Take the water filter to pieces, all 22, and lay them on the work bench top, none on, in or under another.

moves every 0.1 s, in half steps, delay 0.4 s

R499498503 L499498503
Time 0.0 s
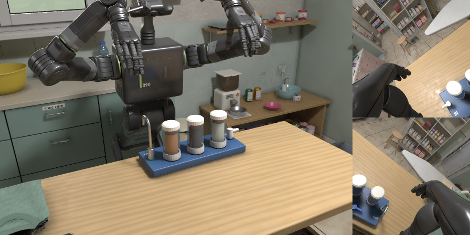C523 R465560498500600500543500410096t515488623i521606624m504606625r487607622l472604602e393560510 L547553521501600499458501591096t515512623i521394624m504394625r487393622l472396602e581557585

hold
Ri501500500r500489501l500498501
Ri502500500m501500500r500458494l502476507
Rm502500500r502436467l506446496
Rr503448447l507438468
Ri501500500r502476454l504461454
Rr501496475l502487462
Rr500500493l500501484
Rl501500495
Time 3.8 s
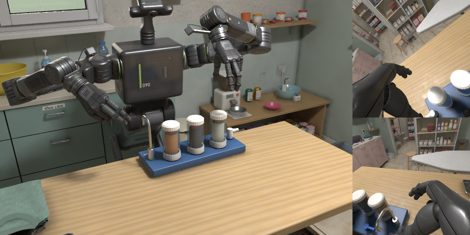C523 R455594481564571529543499410071t515506625i524592626m506592625r490540565l478539559e353587533 L535580511501600500458501591096t515512623i524395624m506394625r490460566l479461560e581559584

R505532497508502482500t500502500i500496500m500498500r500500501 L493514495
R504524500507500487500t500496500i500498500m500500501r500500501l500500501 L495510496
R503514501502500492500i500498500m500499500 L497506499
Rt500499500
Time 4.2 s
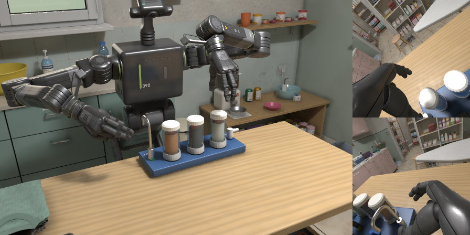C523 R456604479578552535543498410065t515509625i524589625m506587625r490540566l479539559e350589537 L531587508501600499458501591096t515512623i524395624m506394625r490460566l479461560e580562581

R502498504
hold
hold
hold
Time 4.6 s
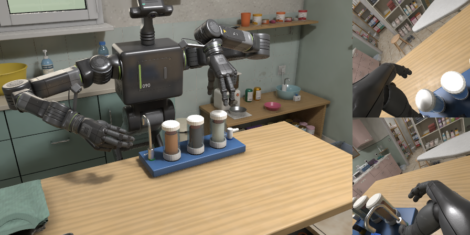C523 R457610478583542537542498409060t515509624i524585625m506585625r490540566l479539560e350592537 L530589507501600499458501591096t515512623i524395624m506394625r490460566l479461560e579563580

hold
R503496505 L502498504
R503494505 L503496505
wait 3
R507500505503500496500t500502500i500498500m500498500 L501510502t500499500i500501500m500501500
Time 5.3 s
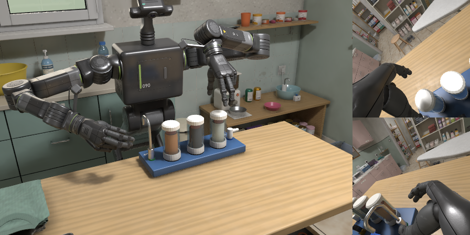C523 R457610479583542537542497409060t515509625i524585625m506584625r490540566l478539560e350592537 L530589507501600499458501591096t515512623i524395624m506394625r490460566l479461560e579563580

R516506509504500491500t500505500i500497500m500497500 L502524504t500497501i500502501m500503500
R526512513506500485500t500502500m500498500 L503534505t500496501i500504501m500502500r500499500
R529518516508500482500t500504500i500498500m500498500 L503538505t500497501i500502501m500503500
R536518519508500482500t500514499i499492500m500493499r500500498l501500498 L502544504
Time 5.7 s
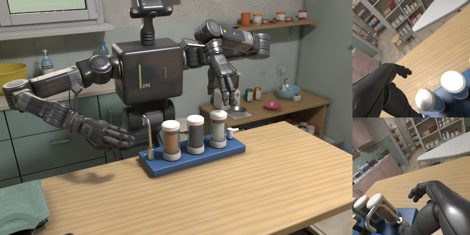C523 R457609479583542537542497409060t515509625i524585625m506584625r490540566l478539560e350592538 L530589507501600499458501591096t515512623i524395624m506394625r490460566l479461560e579563580

R543518520508500485500t500504500i500495500m500495500r500501500l501500500e517540493 L501546502t500499500i500501500m500503500
R548512522t500502500i500498500m500498500r500500501 L504544503t500496501m500501500
R546510523t500507499i500495500m500495500r500500499l500500499e519532489 L505538504t500490502i500505501m500504500r500500498l500499498
R537506518t500501500i500498500m500498500r500500501l500500501 L505534504t500499500i500501500m500501500r500501500l501500500
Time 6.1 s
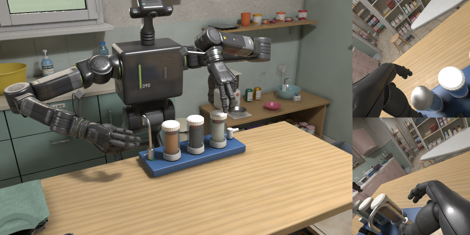C523 R462612481587531539541498409053t515513625i524581625m506581625r490540566l478539560e351595537 L531596507501600499458501591096t515509624i524398625m506397625r490460566l479461560e580567580

R527506512t500505499i500497500m500497500r500500499l500499500 L502524504t500493501i500503501m500505500r500500499l501500499
Rt500496500r500500501l500500501 L501512502t500504499i500499499m501500500r500500501l500500501
R506500506
Li500499499r500500501l500500501
